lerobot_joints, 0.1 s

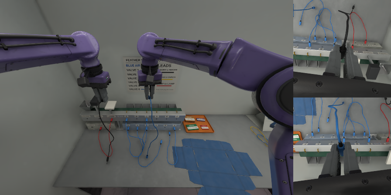R joints 145 1 47 67 8 -106 66, 511 -12 504, 0 0 -100, -17 98 0, 13. L joints 163 19 26 90 7 -100 49, 484 199 509, 0 0 -100, 11 99 0, 12. Torso joints 838. Base. Head 0 38. Camera 137 0 787, 79 0 -62, 0 -100 0
{"right_j1.pos": 145.1, "right_j2.pos": 0.5, "right_j3.pos": 46.8, "right_j4.pos": 67.4, "right_j5.pos": 8.3, "right_j6.pos": -105.9, "right_j7.pos": 65.5, "right_grip.pos": 14, "left_j1.pos": 163.4, "left_j2.pos": 18.8, "left_j3.pos": 25.7, "left_j4.pos": 90.2, "left_j5.pos": 6.9, "left_j6.pos": -99.7, "left_j7.pos": 49.1, "left_grip.pos": 13, "t1.pos": 838.4, "forward.pos": 0.0, "left.pos": 0.0, "turn_left.pos": 0.0, "pan.pos": 0.0, "tilt.pos": 38.1}

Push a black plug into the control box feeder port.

{"right_j1.pos": 145.0, "right_j2.pos": 0.5, "right_j3.pos": 46.8, "right_j4.pos": 67.3, "right_j5.pos": 8.4, "right_j6.pos": -105.9, "right_j7.pos": 65.5, "right_grip.pos": 0, "left_j1.pos": 163.4, "left_j2.pos": 18.8, "left_j3.pos": 25.7, "left_j4.pos": 90.2, "left_j5.pos": 6.9, "left_j6.pos": -99.8, "left_j7.pos": 49.1, "left_grip.pos": 0, "t1.pos": 838.5, "forward.pos": 0.1, "left.pos": 0.0, "turn_left.pos": 0.0, "pan.pos": 0.0, "tilt.pos": 38.1}
